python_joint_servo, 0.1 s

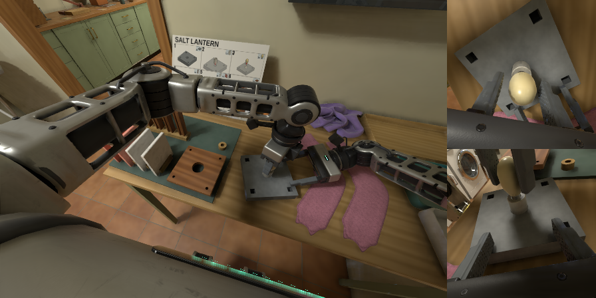R joints 57 50 -84 79 -35 68 -107, 402 -131 44, -27 88 -39, 96 29 0, 80. L joints 80 4 -91 90 80 -89 149, 382 -64 87, 0 0 -100, 89 -45 0, 48. Torso joints 463. Base. Head 14 52. Camera 112 18 470, 60 15 -79, 24 -97 0
right.servo_j([0.987, 0.865, -1.462, 1.375, -0.613, 1.192, -1.860])
right.gripper.move(0.080)
left.servo_j([1.395, 0.063, -1.580, 1.565, 1.395, -1.551, 2.606])
left.gripper.move(0.048)
torso.move(0.463)
base.move(0.000, 0.000, 0.000)
head.move(0.245, 0.906)

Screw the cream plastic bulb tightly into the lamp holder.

right.servo_j([0.985, 0.864, -1.467, 1.372, -0.622, 1.187, -1.862])
left.servo_j([1.392, 0.063, -1.580, 1.565, 1.393, -1.551, 2.623])
